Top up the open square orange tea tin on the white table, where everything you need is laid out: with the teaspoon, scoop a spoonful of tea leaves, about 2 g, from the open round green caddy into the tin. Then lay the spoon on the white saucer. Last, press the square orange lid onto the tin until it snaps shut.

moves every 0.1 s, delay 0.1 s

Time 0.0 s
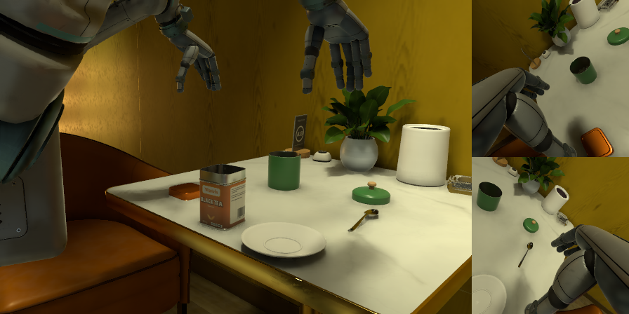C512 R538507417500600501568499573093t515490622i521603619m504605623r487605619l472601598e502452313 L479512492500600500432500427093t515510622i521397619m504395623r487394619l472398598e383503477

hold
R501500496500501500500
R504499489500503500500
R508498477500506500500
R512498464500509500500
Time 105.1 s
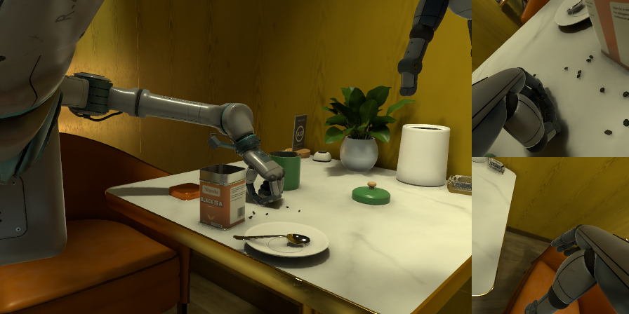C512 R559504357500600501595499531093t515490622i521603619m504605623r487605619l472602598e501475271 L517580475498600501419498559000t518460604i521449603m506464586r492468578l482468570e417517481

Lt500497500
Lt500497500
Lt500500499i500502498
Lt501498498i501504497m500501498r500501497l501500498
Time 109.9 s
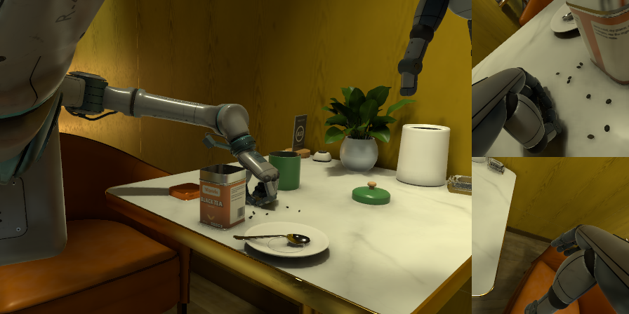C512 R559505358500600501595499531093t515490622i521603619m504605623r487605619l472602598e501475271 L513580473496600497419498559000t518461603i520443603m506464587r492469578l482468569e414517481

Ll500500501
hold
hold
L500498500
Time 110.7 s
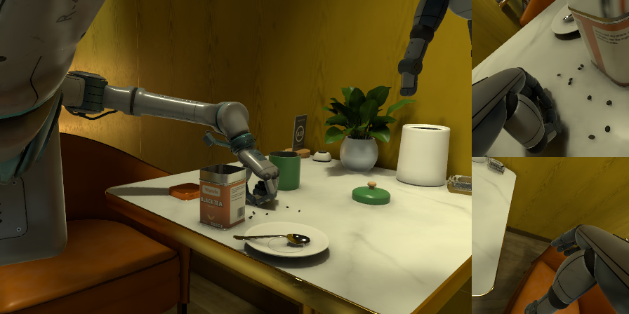C512 R559505358500600501595499531093t515490622i521603619m504605623r487605619l472602598e501475271 L513578473496600497419498559000t518462604i519442604m506463587r492469578l482468570e414516482

L500493499
L501495499
hold
L500500500
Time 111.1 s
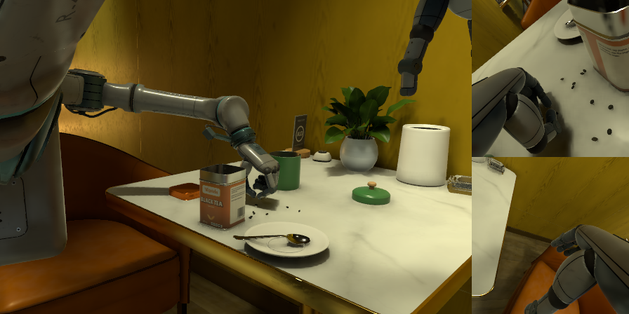C512 R559505358500600501595499531093t515490622i521603619m504605623r487605619l472602598e501475271 L513575472496600497419498559000t518462604i519442604m506463587r492469578l482468570e414515482

hold
Lt500503500i500497500
L500502500t500505500i500496500
L500504500t500503500
L500507500t500503501i500497501
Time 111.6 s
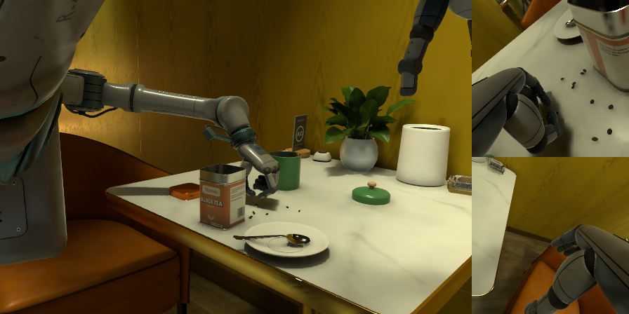C512 R559505358500600501595499531093t515490622i521603619m504605623r487605619l472602598e501475271 L513576472496600497419498559000t518465604i519439604m506463587r492469578l482468570e414515482

L500509500i499498501
L500509500
L500507501t500501500
L500504501
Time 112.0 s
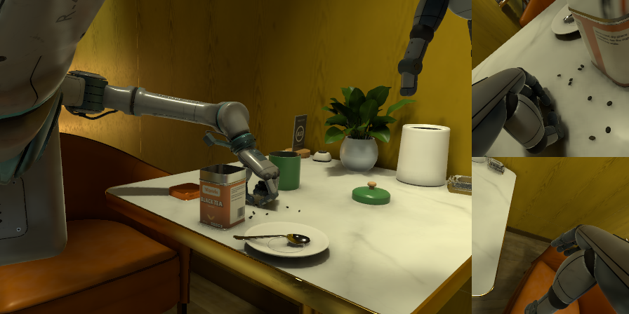C512 R559505358500600501595499531093t515490622i521603619m504605623r487605619l472602598e501475271 L513580473496600497419498559001t518467604i518437605m506463587r492469578l482468570e414516481

hold
L500501500500500501500
hold
hold
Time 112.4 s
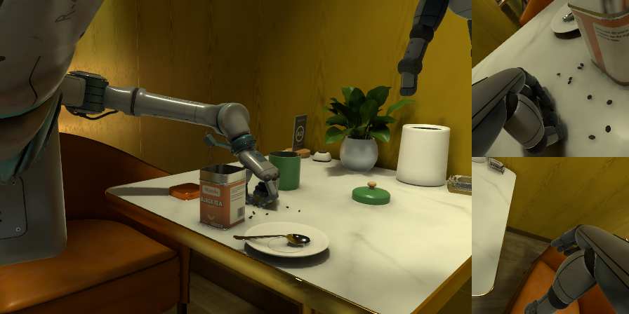C512 R559505358500600501595499531093t515490622i521603619m504605623r487605619l472602598e501475271 L513580473495600497419497559002t518467604i518438604m506463587r492469578l482468570e415516481

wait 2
L499501501
L499502501
Lt500497500i501503500
Lt500498499i501502499r500500499
L500501501t500496498i501504498m500502496r500501496l501501497
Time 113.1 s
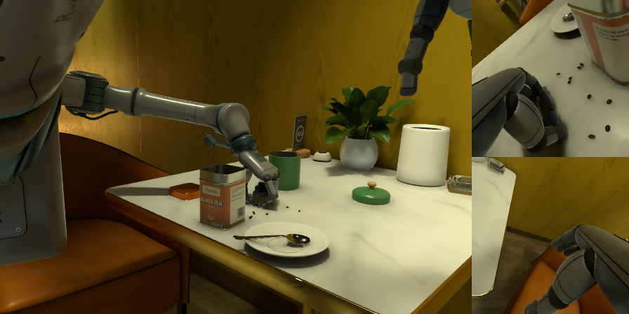C512 R559505357500600501595499531093t515490622i521603619m504605623r487605619l472602598e501475271 L513580473495600497419497559000t518465604i519439604m506463587r492469578l482468570e414516481

Lt500496498i500503498l501501496
Lm500502496r500501496l502501496
Li500502500m500502496r500501496l502501496
Lt500501502i500500502m500499503r500499503l500499503
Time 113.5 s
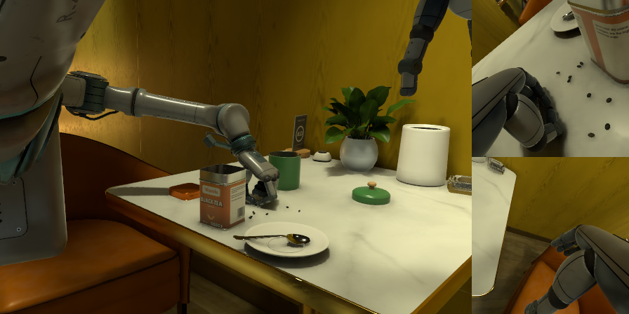C512 R559505358500600501595499531093t515490622i521603619m504605623r487605619l472602598e501475271 L513580473495600497419497559000t518461602i519442602m506466582r492470574l483469566e414516481

Lt500501501i500500501m500498504l499499505
L500501500t500501502i500499501m500499503r499499503l499499504
Lm500499502r499500501l500499502
Ll500499502
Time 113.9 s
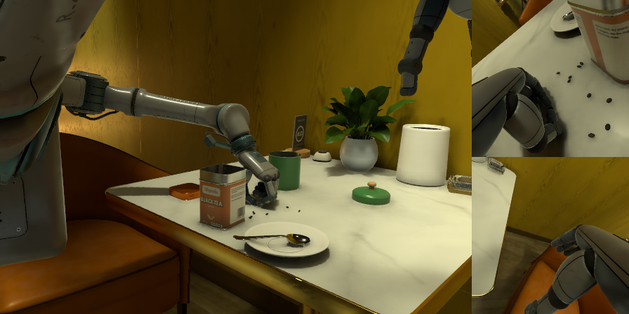C512 R559505358500600501595499531093t515490622i521603619m504605623r487605619l472602598e501475271 L513580473495600497419497559000t518462604i519442603m506465585r491469578l482468569e414516481

hold
Ll500500501
Lt499500500i499500501
hold
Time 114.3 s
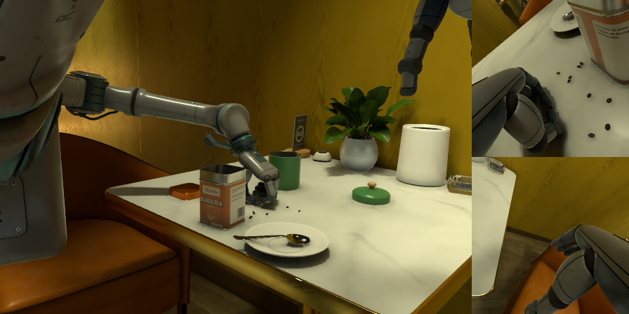C512 R559505358500600501595499531093t515490622i521603619m504605623r487605619l472602598e501475271 L513580473495600497419497559000t518462604i519442603m506464586r491469579l482468570e414516481

Li499499501
L500502500t500497500i500503500
Lt501496500i501504499
Li501504499
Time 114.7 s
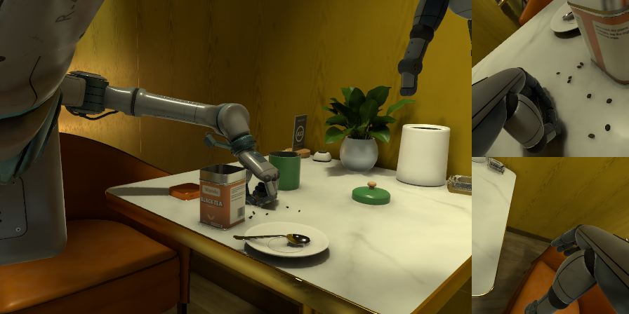C512 R559505357500600501595499531093t515490622i521603619m504605623r487605619l472602598e501475271 L513580473495600497419497559000t517460604i519445603m506464586r491469579l482468570e414516481

Li501504499
Li501504499
Lt500499501i500504499
Lt500502500i500501499
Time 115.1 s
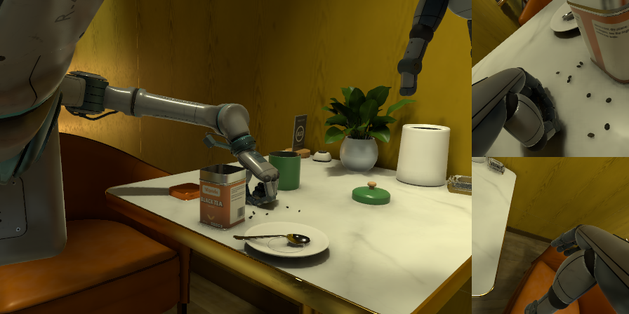C512 R559505357500600501595499531093t515490622i521603619m504605623r487605619l472602598e501475271 L513580473495600497419497559000t518459603i520448603m506464586r491469579l482468570e414516481

Lt500501500i500501499m500500499r500500498l501500500
Ll501500499
Lm500501498r501500497
hold
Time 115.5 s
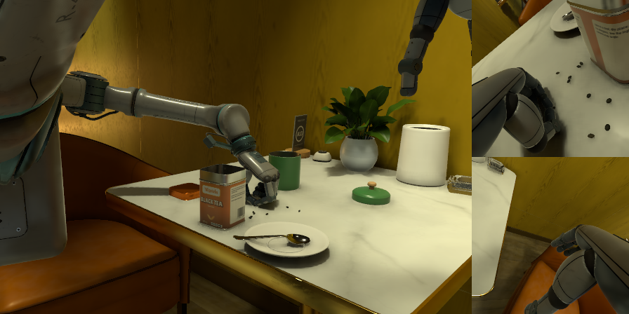C512 R559505357500600501595499531093t515490622i521603619m504605623r487605619l472602598e501475271 L513581473495600497419497559000t517459603i520448603m506464585r491469577l482468569e414516481

Lr500501498
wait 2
L500498500
L500495500l501500500
L500491500
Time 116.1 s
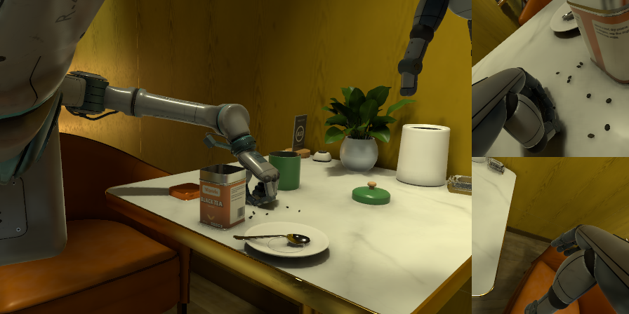C512 R559505358500600501595499531093t515490622i521603619m504605623r487605619l472602598e501475271 L513580473495600497419497559000t517460603i520448603m506465584r491469576l482468569e414516481

L499490500
L499491500
L500493500
L501496500r500500499
